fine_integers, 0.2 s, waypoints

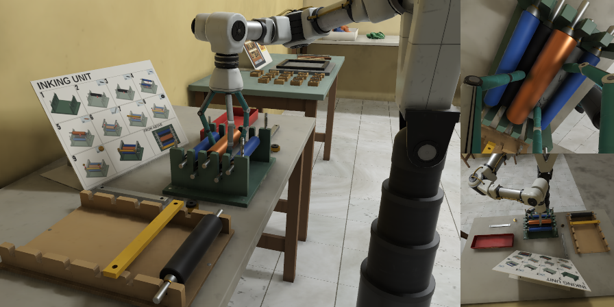R 452 -110 94, 3 0 -100, -100 7 -3, 86, tips 0 -31 200, 50 29 200, -50 29 200. Camera 179 836 457, 24 -90 -37, -97 -26 0
45161,-11037,9417,-21258,22813,-366,8571,0,-3145,19962,5041,2919,19977,-5029,2904,19979

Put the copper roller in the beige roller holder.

45125,-11063,9126,-21256,22812,-377,8542,0,-3101,19926,5038,2905,19985,-5093,2958,19952
